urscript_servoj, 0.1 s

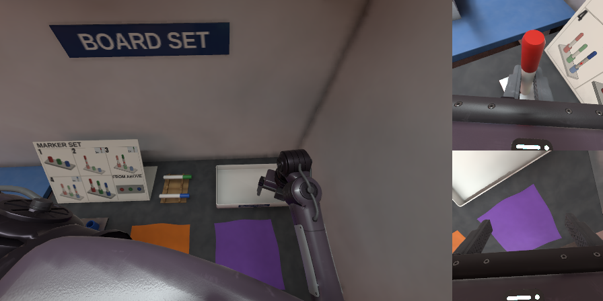R joints 9 -5 -27 99 -2 -109 29, 442 -27 1042, 0 0 -100, 0 -100 0, 110. L joints 25 85 -117 82 8 -52 174, 99 741 926, 9 82 -56, 99 -11 0, 17. Torso joints 945. Base. Camera 123 33 1650, 58 23 -79, 37 -93 0
servoj([0.1487, -0.0901, -0.4629, 1.7262, -0.0393, -1.8989, 0.5079]) # right
rq_move(0) # right
servoj([0.4280, 1.4824, -2.0407, 1.4229, 0.1371, -0.9093, 3.0295]) # left
rq_move(216) # left
set_torso([0.945])
set_base([0.000, 0.000, 0.0000])

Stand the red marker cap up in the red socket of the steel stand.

servoj([0.1488, -0.0900, -0.4619, 1.7257, -0.0395, -1.8987, 0.5072]) # right
servoj([0.2823, 1.4801, -1.8963, 1.4020, 0.1382, -0.8950, 3.0264]) # left
rq_move(254) # left
set_base([0.000, 0.000, -0.0001])
